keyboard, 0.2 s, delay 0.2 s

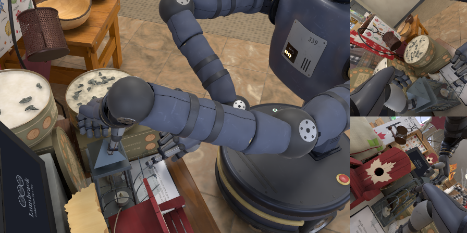R -13 699 527, -68 72 -15, -53 -62 -58, 69, tips 15 -10 124, 15 104 124, 7 44 74, -10 40 66, -22 39 60. L -131 564 474, -19 98 -9, 45 0 -89, 37, tips 15 -21 124, 21 -73 125, 4 -73 125, -12 -73 122, -28 -75 109. Camera 1302, 2 72 70, 100 -2 0

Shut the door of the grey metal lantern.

R> a14 f2 w2 k1 e2 x1 L> x1
